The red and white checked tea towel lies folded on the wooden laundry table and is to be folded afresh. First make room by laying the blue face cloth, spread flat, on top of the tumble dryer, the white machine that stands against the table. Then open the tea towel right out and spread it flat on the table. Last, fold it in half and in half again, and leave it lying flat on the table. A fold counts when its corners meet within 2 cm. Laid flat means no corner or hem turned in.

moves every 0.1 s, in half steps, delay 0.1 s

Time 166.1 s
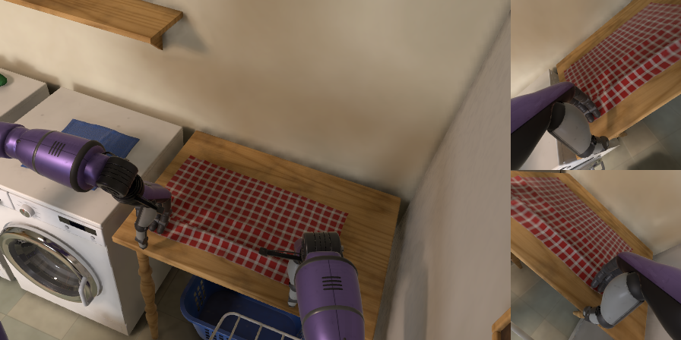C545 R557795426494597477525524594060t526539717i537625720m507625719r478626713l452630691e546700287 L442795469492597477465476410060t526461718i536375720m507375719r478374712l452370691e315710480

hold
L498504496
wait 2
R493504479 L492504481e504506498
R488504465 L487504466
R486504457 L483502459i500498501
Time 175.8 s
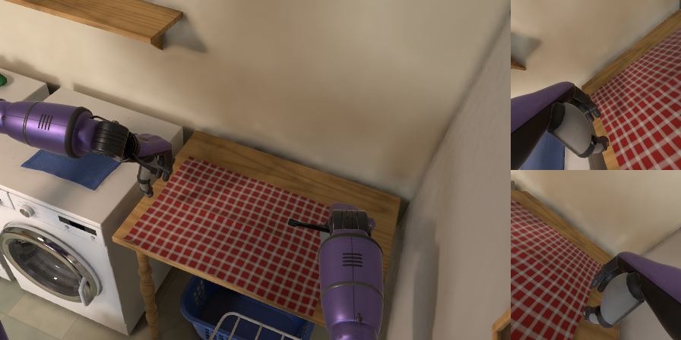C545 R582777452500600500538500593060t526539717i537625719m507625719r478626713l452630691e547695298 L441777510500600500462500408060t526461718i537375720m507375719r478374712l452370691e303698485

R508534528 L512534523
R511546537 L516546530e527536490
R511550537 L513548529e525536491
R508546528501500497500 L510546524e520540491
R503538514 L507538512503498496500e514538492
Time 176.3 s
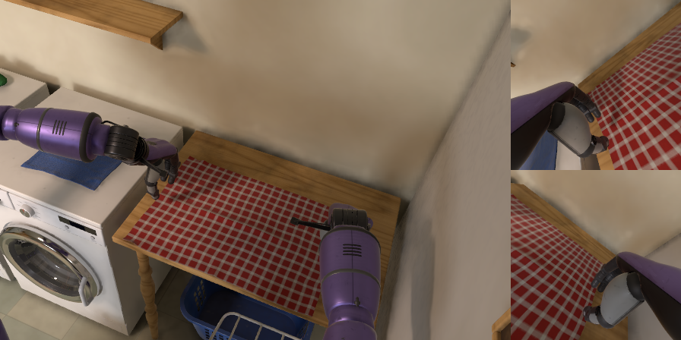C545 R585789461499600498537502593060t526539717i537625719m507625719r478626713l452630691e547696309 L444788517499600499462498407060t526461718i537375720m507375719r478374712l452370691e308704483

R501528506 L502530504
R499522498 L497520499
R499512498 L498512496
R499502498504500498500 L499504498
hold
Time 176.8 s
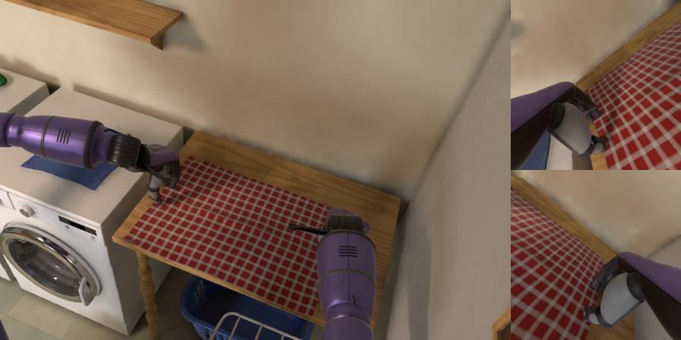C545 R585796463500600499537501593060t526539717i537625719m507625719r478626713l452630691e547698312 L445795518500600500463500407060t526461718i537375720m507375719r478374712l452370691e308708483

hold
R498498496
hold
R498504496 L499504498
R498510496 L499510498
R499514498 L498516496
